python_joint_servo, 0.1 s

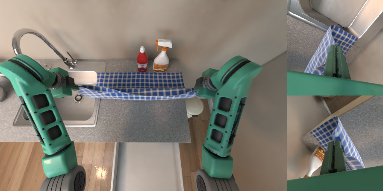R joints 4 -19 69 76 124 144 44, 481 -265 363, 25 0 -97, -94 26 -24, 3. L joints 14 -17 71 70 128 142 38, 486 339 362, 24 0 -97, 94 26 23, 3. Torso joints 488. Base. Head 0 69. Camera 256 0 854, 36 0 -93, 0 -100 0
right.servo_j([0.071, -0.339, 1.203, 1.321, 2.164, 2.517, 0.775])
right.gripper.move(0.003)
left.servo_j([0.236, -0.299, 1.239, 1.216, 2.237, 2.474, 0.659])
left.gripper.move(0.003)
torso.move(0.488)
base.move(0.000, 0.000, 0.000)
head.move(-0.002, 1.201)

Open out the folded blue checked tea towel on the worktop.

right.servo_j([0.074, -0.459, 1.178, 1.410, 2.167, 2.509, 0.776])
right.gripper.move(0.006)
left.servo_j([0.249, -0.430, 1.218, 1.316, 2.244, 2.454, 0.657])
left.gripper.move(0.006)
